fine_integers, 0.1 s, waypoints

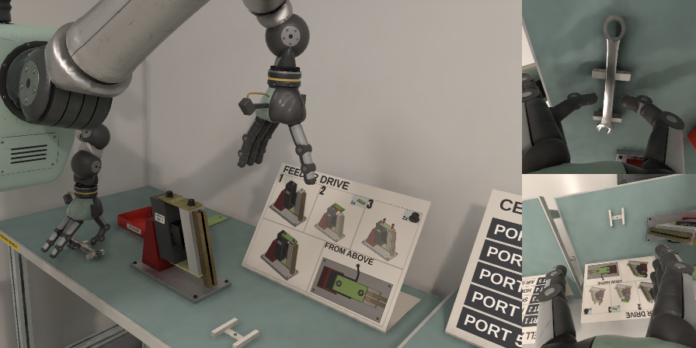R 405 -371 366, 0 0 -100, 0 100 0, 126, tips 0 -75 145, 23 74 147, 0 74 147, -23 74 147. L 307 227 13, -6 0 -100, 100 6 -6, 30, tips 0 25 129, 23 -102 130, 0 -23 131, -23 -102 129. Base. Camera -239 -937 598, 70 66 -28, 70 -71 6
40530,-37139,36625,-9,-31398,-17,12610,0,-7531,14509,2303,7363,14674,0,7363,14674,-2303,7363,14674,30698,22738,1328,-21248,-22567,617,2980,0,2455,12900,2303,-10229,12953,0,-2295,13061,-2303,-10222,12946,0,0,0

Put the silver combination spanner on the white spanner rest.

40580,-37089,36624,-10,-31409,-12,12610,0,-7528,14510,2303,7360,14675,0,7360,14675,-2303,7360,14675,30767,22138,2133,-21473,-22790,260,2983,0,2391,12959,2303,-10199,12994,0,-2261,13055,-2303,-10254,12917,9,8,4
